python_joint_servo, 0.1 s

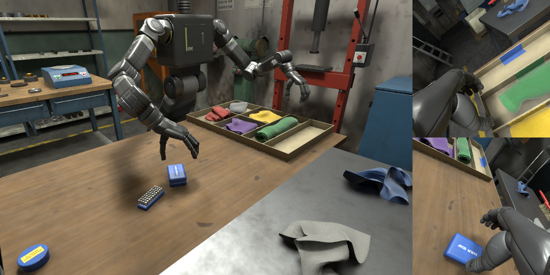R joints 42 51 -22 47 91 -81 -81, 494 -494 893, 2 4 -100, 56 83 4, 83, tips 15 -2 125, 21 95 125, 4 96 125, -12 96 122, -28 97 106. L joints 29 31 -22 100 32 -74 21, 539 224 937, 6 -11 -99, -99 11 -7, 60, tips 15 -9 125, 21 -84 126, 4 -85 125, -12 -85 122, -27 -87 109. Torso joints 370. Base. Camera 1049 -922 1272, -64 64 -42, 71 70 -2
right.servo_j([0.735, 0.886, -0.381, 0.817, 1.580, -1.409, -1.408])
right.gripper.move(0.083)
right.move_thumb(0.015, -0.002, 0.125)
right.move_index(0.021, 0.095, 0.125)
right.move_middle(0.004, 0.096, 0.125)
right.move_ring(-0.012, 0.096, 0.122)
right.move_little(-0.028, 0.097, 0.106)
left.servo_j([0.511, 0.537, -0.376, 1.743, 0.561, -1.288, 0.368])
left.gripper.move(0.060)
left.move_thumb(0.015, -0.009, 0.125)
left.move_index(0.021, -0.084, 0.126)
left.move_middle(0.004, -0.085, 0.125)
left.move_ring(-0.012, -0.085, 0.122)
left.move_little(-0.027, -0.087, 0.109)
torso.move(0.370)
base.move(0.000, 0.000, 0.000)

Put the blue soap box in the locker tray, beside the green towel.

right.servo_j([0.788, 0.847, -0.397, 0.660, 1.558, -1.416, -1.536])
right.move_index(0.021, 0.096, 0.125)
left.gripper.move(0.061)
left.move_index(0.021, -0.085, 0.126)
left.move_ring(-0.012, -0.086, 0.122)
left.move_little(-0.027, -0.086, 0.109)
